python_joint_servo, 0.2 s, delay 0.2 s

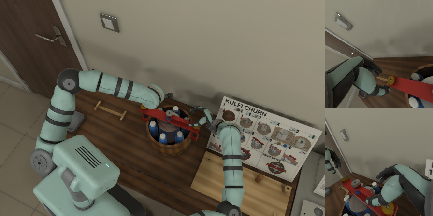R joints 71 50 -41 79 136 -66 38, 581 -65 254, -41 74 -52, 87 49 0, 52, tips 13 7 104, 18 71 105, 3 71 105. L joints 139 43 -115 94 142 -113 168, 517 129 286, -1 0 -100, -39 -92 0, 38, tips 13 -14 104, 18 -64 105, 3 -65 105. Torso joints 213. Base. Camera 64 -359 1352, 38 33 -86, 61 -79 -4
right.servo_j([1.240, 0.865, -0.719, 1.380, 2.374, -1.145, 0.662])
right.gripper.move(0.052)
right.move_thumb(0.013, 0.007, 0.104)
right.move_index(0.018, 0.071, 0.105)
right.move_middle(0.003, 0.071, 0.105)
left.servo_j([2.432, 0.745, -2.009, 1.646, 2.479, -1.966, 2.929])
left.gripper.move(0.038)
left.move_thumb(0.013, -0.014, 0.104)
left.move_index(0.018, -0.064, 0.105)
left.move_middle(0.003, -0.065, 0.105)
torso.move(0.213)
base.move(0.000, 0.000, 0.000)

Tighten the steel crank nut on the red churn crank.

right.servo_j([1.238, 0.863, -0.719, 1.378, 2.374, -1.144, 0.660])
right.move_thumb(0.013, 0.006, 0.104)
right.move_index(0.018, 0.072, 0.105)
left.servo_j([2.454, 0.645, -2.085, 1.530, 2.603, -1.979, 2.996])
left.move_thumb(0.013, -0.015, 0.104)
